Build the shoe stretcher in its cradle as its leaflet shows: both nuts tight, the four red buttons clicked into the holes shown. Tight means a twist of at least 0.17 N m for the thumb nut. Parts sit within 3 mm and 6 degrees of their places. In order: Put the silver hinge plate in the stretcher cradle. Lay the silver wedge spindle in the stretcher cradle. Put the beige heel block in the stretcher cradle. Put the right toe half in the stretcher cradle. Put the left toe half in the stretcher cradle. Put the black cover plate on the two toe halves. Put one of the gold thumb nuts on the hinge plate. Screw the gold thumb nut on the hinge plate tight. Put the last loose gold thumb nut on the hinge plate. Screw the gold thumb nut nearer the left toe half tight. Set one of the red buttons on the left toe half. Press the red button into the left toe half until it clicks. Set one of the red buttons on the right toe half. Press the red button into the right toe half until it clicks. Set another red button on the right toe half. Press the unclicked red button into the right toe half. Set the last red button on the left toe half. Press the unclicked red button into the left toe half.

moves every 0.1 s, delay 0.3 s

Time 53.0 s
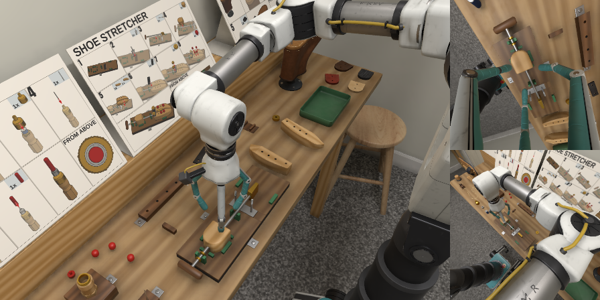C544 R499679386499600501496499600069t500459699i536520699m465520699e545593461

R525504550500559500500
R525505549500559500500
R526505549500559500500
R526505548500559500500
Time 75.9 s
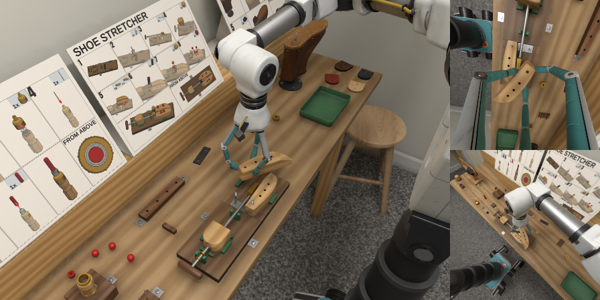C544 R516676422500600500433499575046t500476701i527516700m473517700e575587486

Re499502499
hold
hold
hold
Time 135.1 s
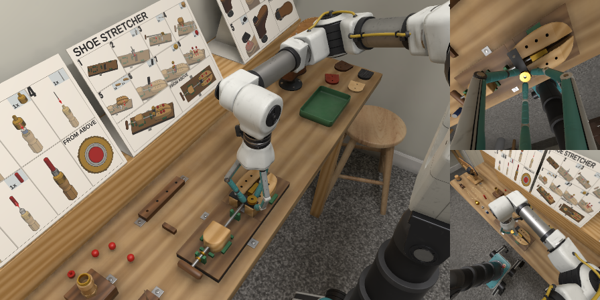C544 R519689404500600500600500504031t500479699i519511699m481512699e571612476

R500499499500428500500
R500499499500428500500
R501499499500428500500
R501499499500428500500
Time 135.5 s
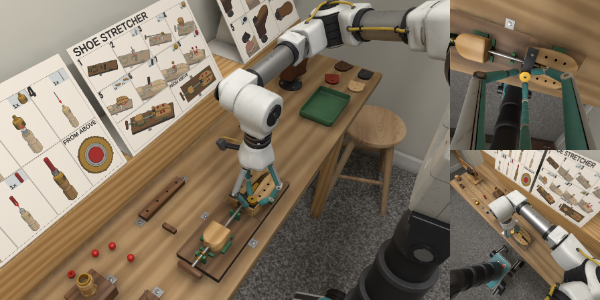C544 R519689404500600500565500576031t500478699i519511699m481512700e568606477

R501498499500428500500
R500498499500428500500
R500499499501428500500
R500499498500428500500
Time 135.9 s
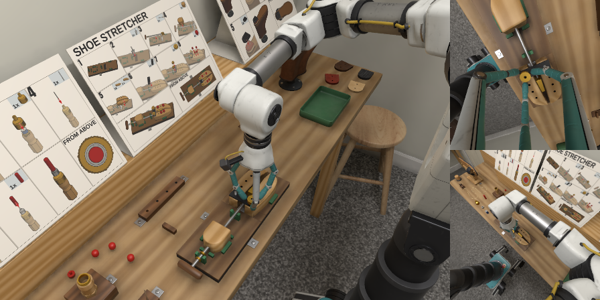C544 R519689404500600500488500599031t500478699i519511699m481512700e566600478

R501499498501429499500
R500499498500429499500
R500499499500428499500
R500499499500432500500
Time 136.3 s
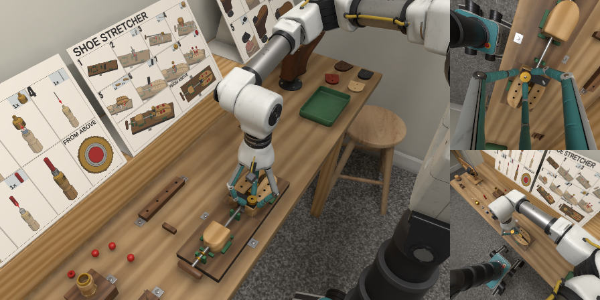C544 R519689404499600500419499558031t500478699i519511699m481512700e563595478

R500499499500451500500
R500499499500473500500
hold
hold
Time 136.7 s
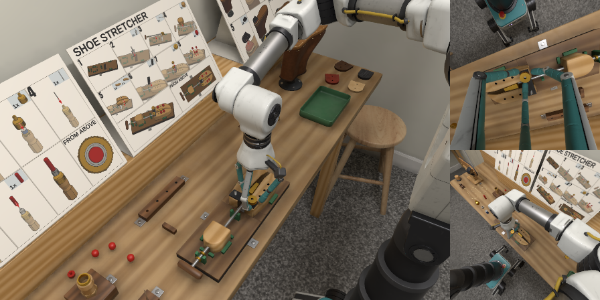C544 R519689404500600500402500480031t500478699i519511699m481512700e561590477

hold
hold
hold
hold
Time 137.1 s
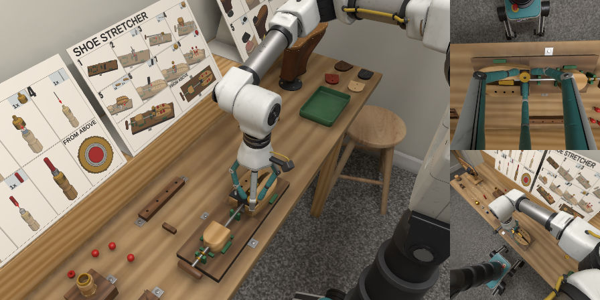C544 R519689404500600500409500458031t500478699i519511699m481512700e561589477

R501499499
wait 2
Rt500504501i496498500m504497500
hold
Rt500504500i496498500m504497500
Rt500506500i496498500m504497500
Rt500506500i496497500m501500500
Rt500501499i498499499m502498499
R500500499t500508496i489493495m512493495
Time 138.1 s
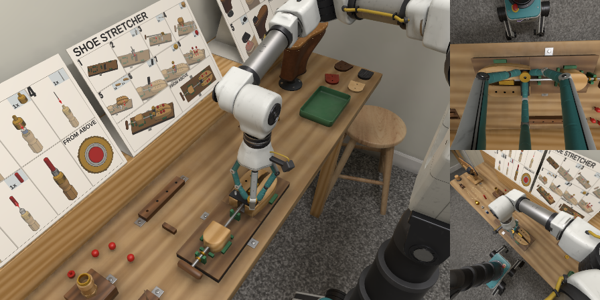C544 R519689404500600500409500458022t500483700i515509700m485509700e561589477

Rt500514494i482489492m520488492
R500499499500513500500t500515495e501498501
R500499499500535500500
R500499499501556500500
R501499499501568500500i482492493m517487493
R501499499500572500500
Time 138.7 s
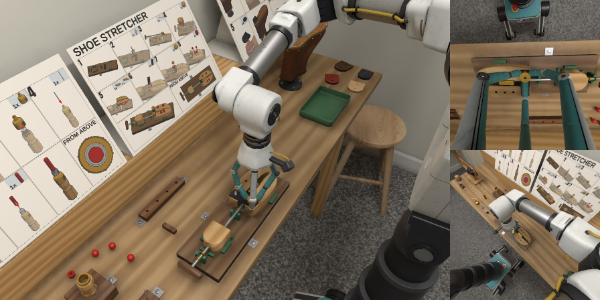C544 R519689404500600500408500460019t500484699i514508699m486509699e561589477

R501499499500573501500t500515495i479493492m516485492
R500499499500573501500
R500499499501573500500t500517494i476491491m519483491
R500499499500573500500t500515495i480492493m517485492
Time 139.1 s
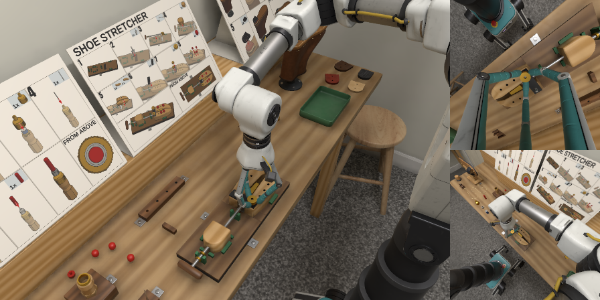C544 R519689404500600500404500528019t500485699i515507699m488510699e562592478

R501499499500573500500t500517494i478491491m520484491
R501499499500573500500t500519493i476489490m522483489
R501499499501573500500i474489489m524482488
R500498499501573500500t500520493
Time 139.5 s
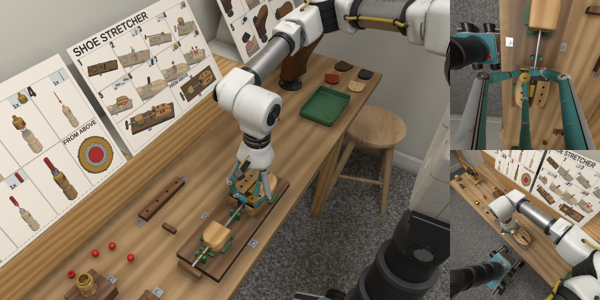C544 R519689404500600500457500590019t500485699i513507699m486509699e565598478

R501498499501573500500
R501498499500573501500
R501499498500573501500m523481489e509515499
R501499498500573500500
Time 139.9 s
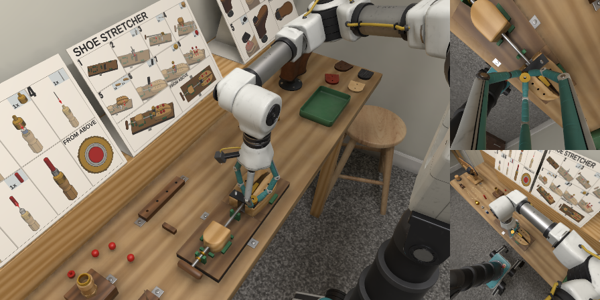C544 R519689404501600500539500592018t500485699i513507699m487509699e567604477

R500499498501572500500
R500499498501572500500
R500499498501573500500
R500498498500573500500
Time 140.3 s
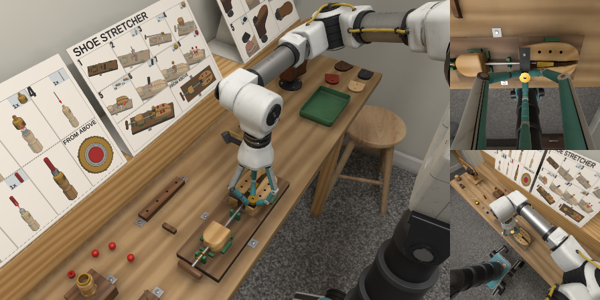C544 R519689405500600500594500533018t500485699i513507699m486509699e570609477

R500498498500573500500
R500499499500573500500
R501499499501573500500t500516494i479491491m520483490
R500499499501573500500t500518494i477489491m523482489
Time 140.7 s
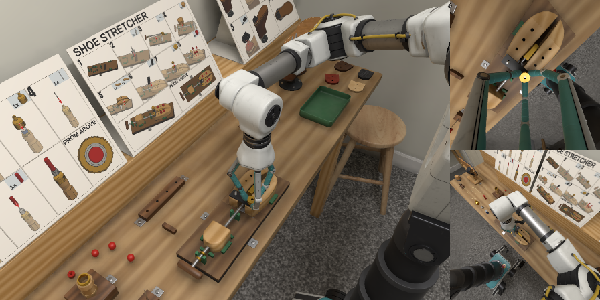C544 R519689405500600500588500452018t500485699i512508699m486508699e572616475

R500499499501573500500t500516494i479491492m521483490
R500499499501561500500t500518493i477489490m524482488
R500499499501538500500t500513496i483493494m517485492
hold
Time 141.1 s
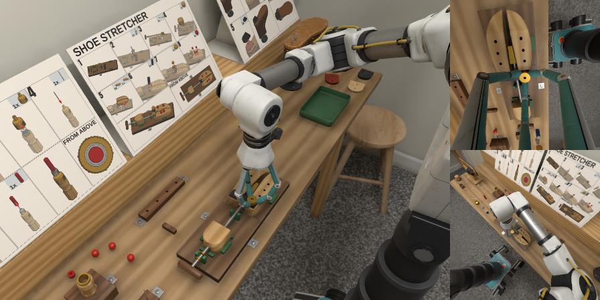C544 R519689404500600500523500403018t500485699i512508699m485508699e576623472

hold
R500499499500501501500
hold
hold
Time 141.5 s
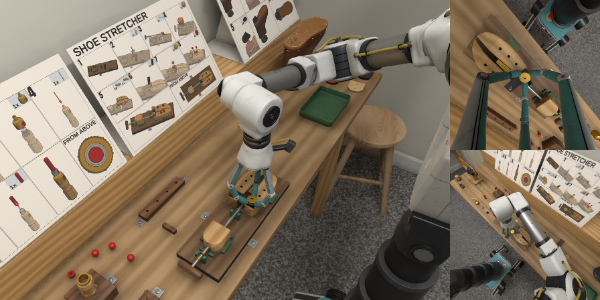C544 R519689404501600500470500405019t500485699i512508699m485508699e578628470

R500499499500496500500t500510497i487494496m513489495
R500499499500489500500t500503499i496498499m505496499
R500499499500470500500t500499500i501500500m499500500
R500499499501451500500t500499500i501500500m499501500
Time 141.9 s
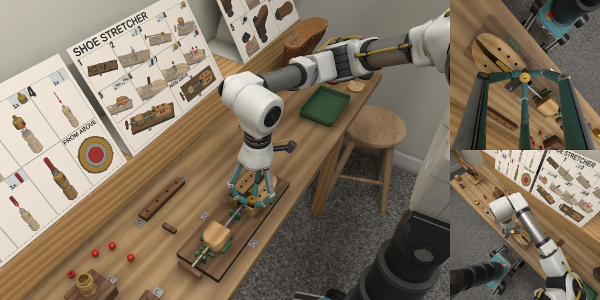C544 R519689404500600500469500405019t500484699i513508699m485508699e578628470

R500499499501436500500t500499500i501500500m499502500
R500499499500430499500t500498500i502500500m498502500e491475512
R500499499500428499500t500496500i503501500m497502500
R501499499500428499500t500497500
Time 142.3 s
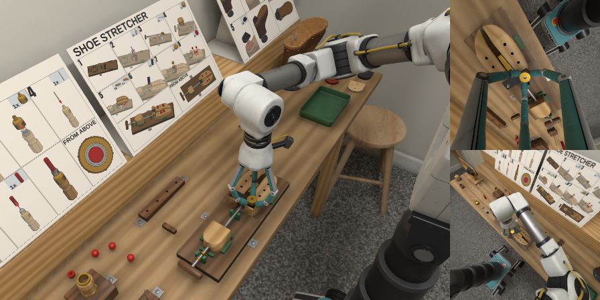C544 R519689404500600500487500401022t500483699i514510699m484508700e577626471

R501499498500428500500t500499500
R501499498500428500500t500499500i502501500
R501499498500428500500
R501499499500428500500
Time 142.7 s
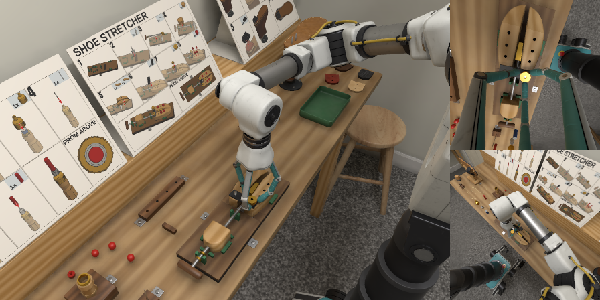C544 R519689404500600500570500428029t500479699i517511700m481510700e573618474

R500499499500428500500i501500500
R501499499500428499500
R500499498500428499500
R500499498500428499500
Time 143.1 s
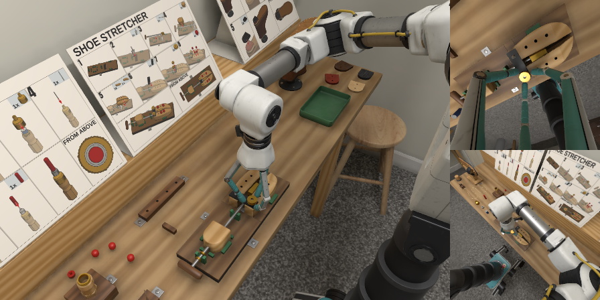C544 R519689404500600501600500503032t500478699i519512700m481511700e571612476

R500499499500428500500
R501499499500428500500
R500499499499428500500e495480504
R500498499500428500500
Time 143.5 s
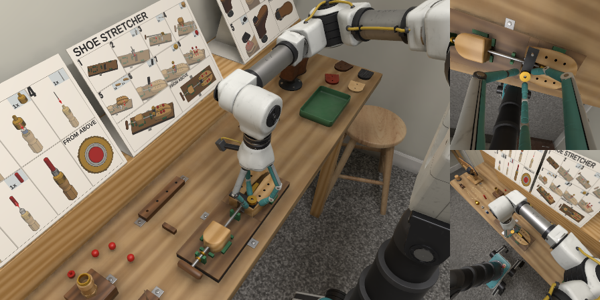C544 R519689404500600501565499576032t500478699i519511700m481511700e568606477

R500498499500428500500
R501498499500428500500
R501499499500428499500
R500499499500428499500
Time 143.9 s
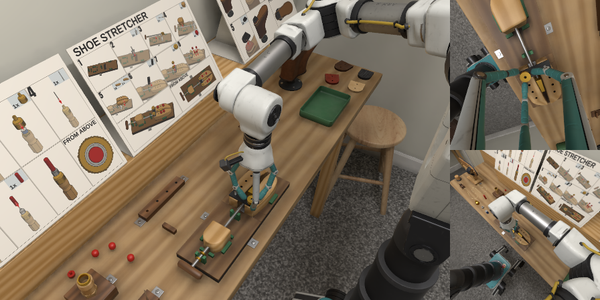C544 R519689404500600501488499599032t500478699i519511700m481511700e565599478

R499499499500428499500
R500500499500428500500
R500499499500428500500
R501499499500432500500
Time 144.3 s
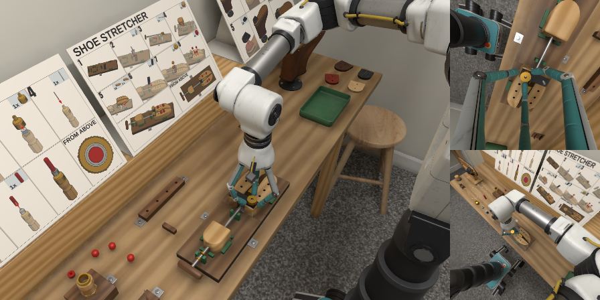C544 R519689404500600500418500558032t500478699i519511700m481511700e563594478

R500499499500451500500
hold
hold
R501499499
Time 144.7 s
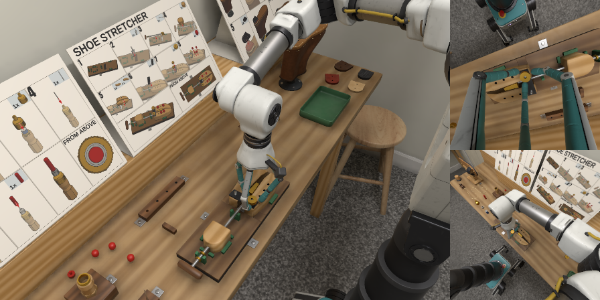C544 R519689404500600500402500480032t500478699i519511700m481511700e561590478

hold
hold
Rt500504501i496497500m505497500
hold
Rt500505500i496497500m505497500
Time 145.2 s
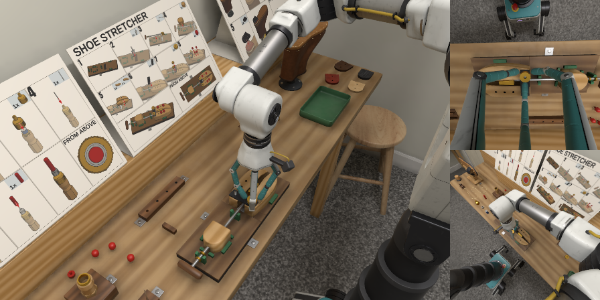C544 R519689404500600500409500458032t500478699i519511700m481511700e561589478

Rt500506500i495498500m502500500
Rt500506500i495498500
Rt500502499i498499499m504498498
Rt500508496i489493495m514492494
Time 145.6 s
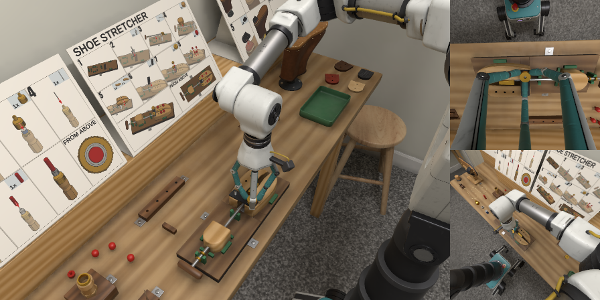C544 R519689404500600500409500458023t500483700i516509700m484509700e561589478

Rt500514494i481489492m522487491
R500499498501512500500t500515495i480489492
R500498498501534500500i480489492
R501498498500555500500t500515495i479489492m521489492
R501498499500568500500e507510503
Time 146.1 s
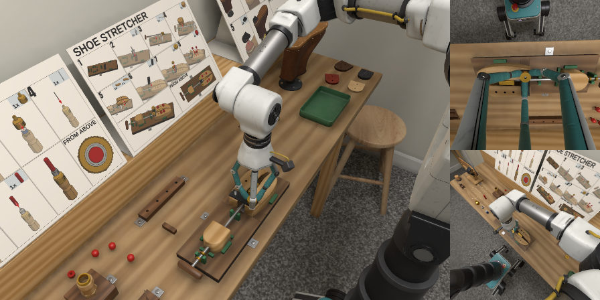C544 R519689404500600500409500458019t500485699i514508699m486507699e561589478

R501498499500572500500i477490491m521487492
R500498499500573500500t500516494i475489490m522486490
R500499498500573500500i474489489m522485490
R501499499500573500500t500518493i472488488m525484489
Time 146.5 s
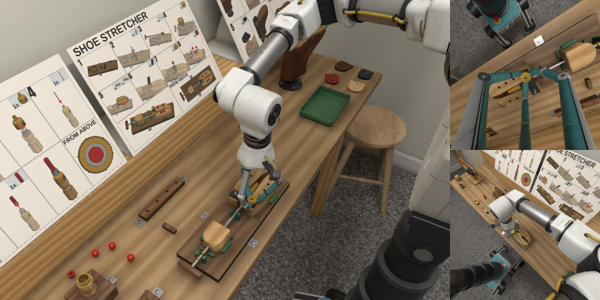C544 R519689404500600500401500517018t500486699i515507699m487509699e562592478

R500499499501573501500t500519493i471488487m526484488
R500499499501573501500
R500499499501573500500i471488488
R500499499500573500500
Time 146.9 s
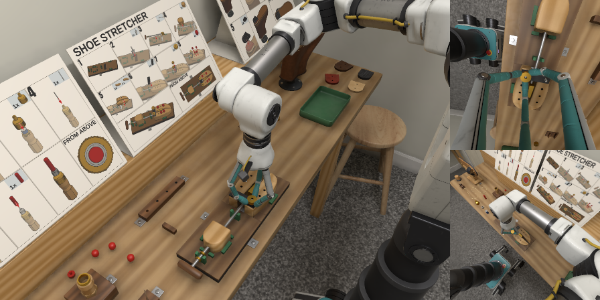C544 R519689404500600500447500585018t500486698i515507699m487508699e564596478

R500498499500573500500
R501498499500573500500
R501498499501573501500
R501499498501573500500
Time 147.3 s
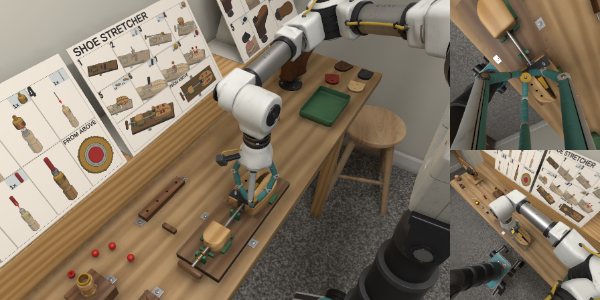C544 R519689404500600500528500596018t500486698i514507699m486508699e566602478

R501499498501573500500e508515498
R500498498500573500500
R500498499500573501500t500518493i471489488
R501498498500573501500
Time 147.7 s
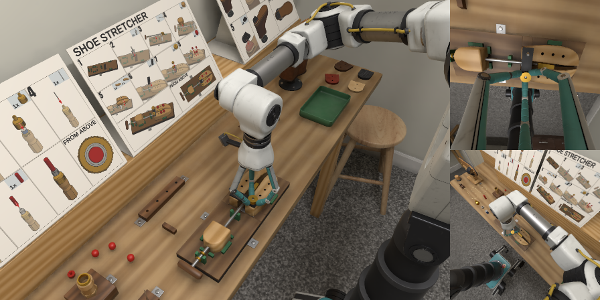C544 R519689405500600500590500543018t500486698i515507699m486508699e569608477

R501498498501573500500
R501498498500573500500
R501498498500573500500
R501498498500572500500
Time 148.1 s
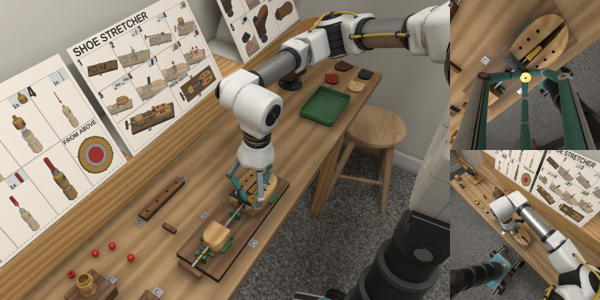C544 R519689405500600500592500461018t500486698i514508699m486508699e572614476

R501498498501572500500
R500498498501573500500
R500498499501561500500i471488487m527486488e507516493
R500498499500538500500
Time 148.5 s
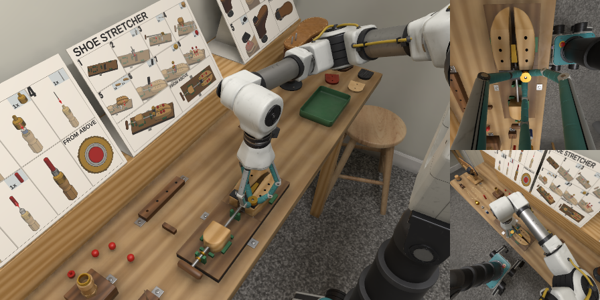C544 R519689404500600500533500406018t500486698i514508699m486507699e575621473

R500498499500517500500
hold
Rt500517494m528487488
hold
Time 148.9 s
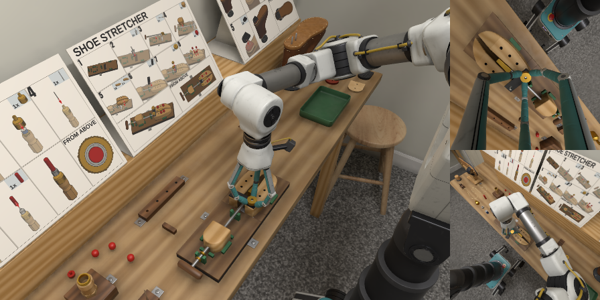C544 R519689404500600500473500404018t500487698i514509699m485507699e577627470

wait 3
R501497498
hold
hold
Ri471487487m529488488
hold
hold
R500498498500496500500t500508498i485493495m515494495
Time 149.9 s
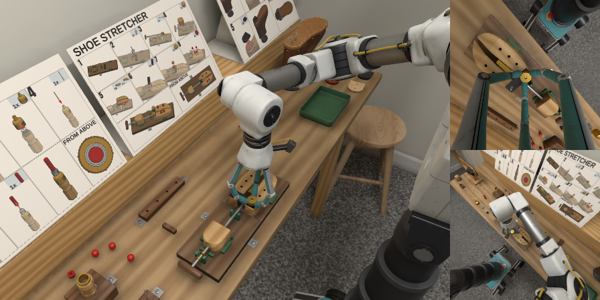C544 R519689404500600500469500405018t500487698i514509699m486508700e577627470

R500498498500489500500t500499500i499500500m500499500
R500498498500469500500i501501500m499500500
R501498499500449500500t500499500i501501500m499501500
R500498499500434500500t500499499i502501499m499502499
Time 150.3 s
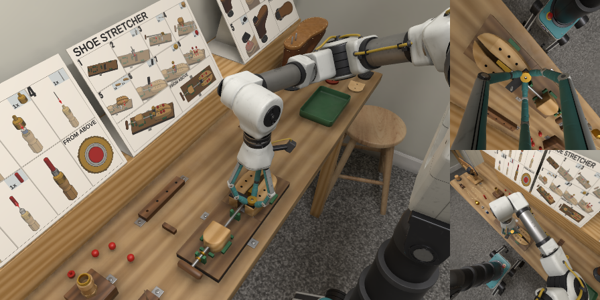C544 R519689404500600500470500405018t500486698i514509699m485508700e577627470

R500499499500428500500t500498499m499502499
R500499499500427500500t500495500i504501500m497502500
R501499499500426500500t500495501
R501499499500426500500
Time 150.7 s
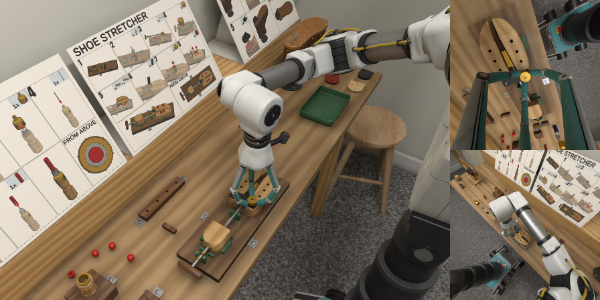C544 R519688404500600500517500401024t500483699i516510699m483509700e575623472

R501499499500426500500
R500499499500426500500
R500499499500426500500e492477506
R500499498500426500500
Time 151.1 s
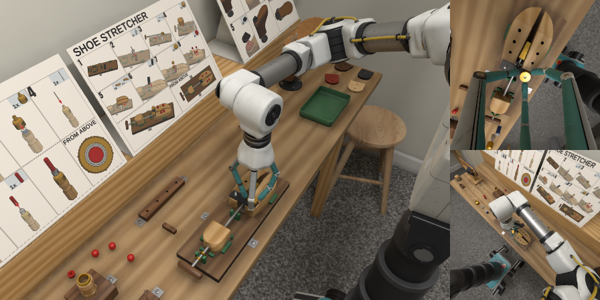C544 R519688404500600500585500448031t500478699i519511699m481511700e572616475

R500499498500426500500
R501499498500426500500
R501499499500426500500
R501499499500426500500
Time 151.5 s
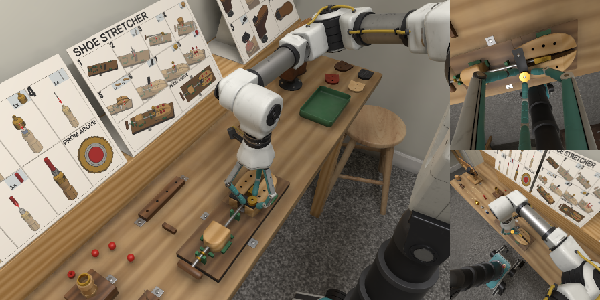C544 R519688404500600500595500530032t500478699i519511699m481511700e569609477

R500499499500426500500
R500499499500426500500
R500499499500426499500
R500499499500426499500
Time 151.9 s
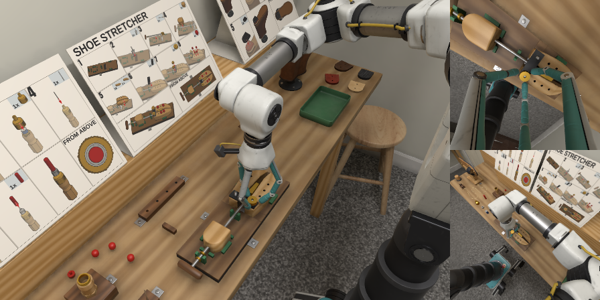C544 R519688404500600500540500592032t500478699i519511699m481511700e567603478

R500499499500426500500
R500499499500426500500
R501499499500426500500
R500499499500426500500e494482500
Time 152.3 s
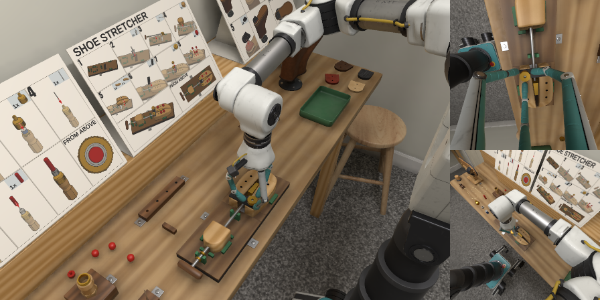C544 R519689404500600500457500590032t500478699i519511699m481511700e564597478

R500499499500430500500
R500499499500450500500
R501499499500473500500
hold
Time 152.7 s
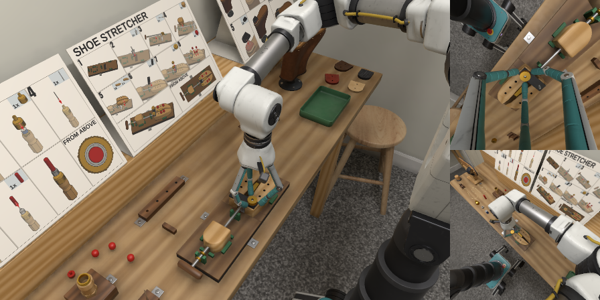C544 R519689404500600500404500527032t500478699i519511699m481511700e562592478

hold
hold
hold
hold
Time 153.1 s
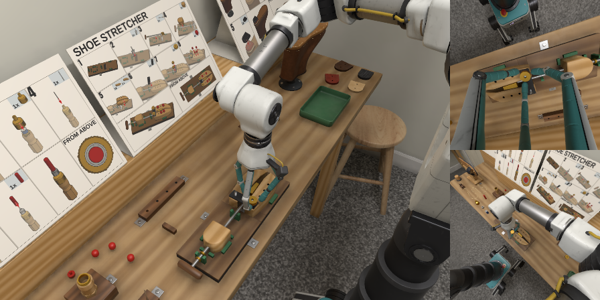C544 R519689404500600500401499484032t500478699i519511699m481511700e561589478

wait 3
R500500499t500504500i496498500m505497499
hold
Rt500504500i496498500m505498500
Rt500504500i496497500m504498500
Rt500504500i500499500m504498500
Rt500501500i498499499m502499499
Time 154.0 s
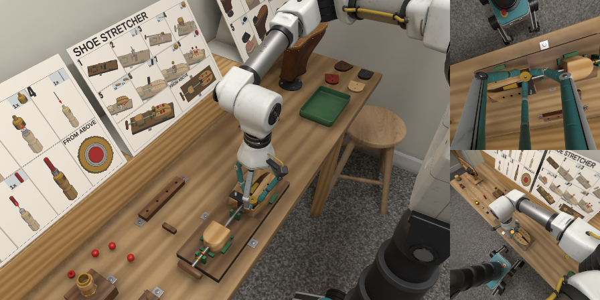C544 R519689404500600500401500484024t500482699i516510699m485508699e561589478

Rt500507498i489494496m511494496
Rt500515494i479488491m520489491
R501499499501512500500t500514495i481489493m519489493
R501499499501535500500m518489493
R500499499500556500500
R500499498500568500500t500512496i481491493
R500499499500572500500m516487493
R500499498500573500500
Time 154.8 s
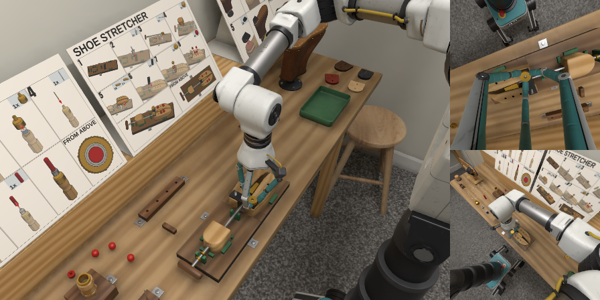C544 R519689404500600500401500490019t500485699i515508699m487509699e561590478

R500499499500574500500t500514495i479490492m519486492
R500499499500574500500t500517494i476489491m522485490
R501499499501574500500t500519493i475488489m524484488
R501499499501574500500
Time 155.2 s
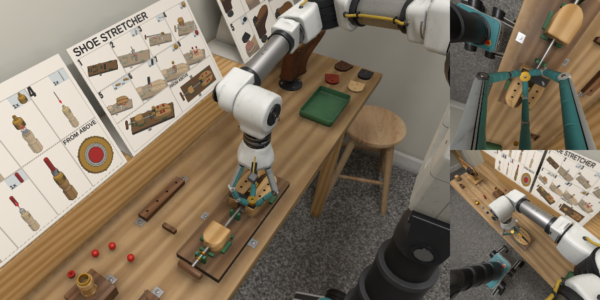C544 R519689404500600500428500569019t500484699i515508699m487508699e564595478

R501499499501574501500e508514500
R501498499500574501500m524483488
R500498499500574501500
R500499499500574500500
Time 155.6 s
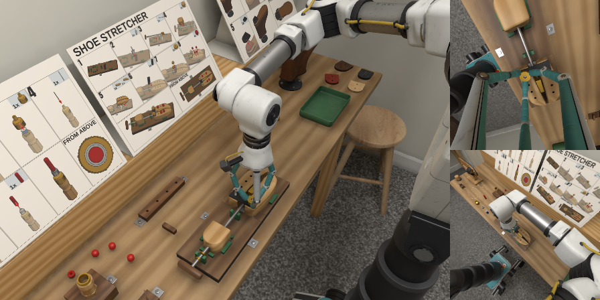C544 R519689404501600500504500600019t500484698i514508699m487508699e566601478

R500499499500573500500
R501499499501573500500
R501498499501573500500
R501498498501574500500
